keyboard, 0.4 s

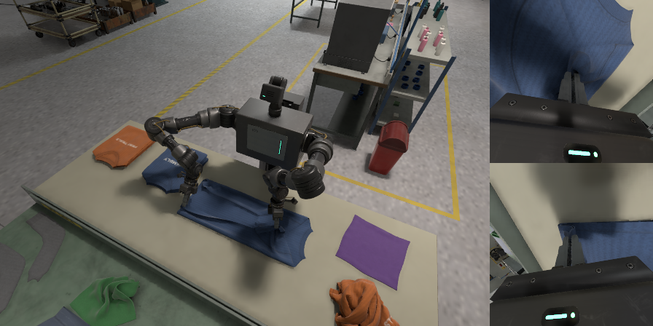R -305 1154 806, -26 82 -51, 36 57 74, 4. L 174 1132 668, 2 94 -34, -6 -33 -94, 4. Base. Camera 2016, 1 72 70, 100 -2 0

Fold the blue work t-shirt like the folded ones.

R> d6 f9 w10 k3 j2 x4 L> d9 f16 w18 i3 q2 j1 z2
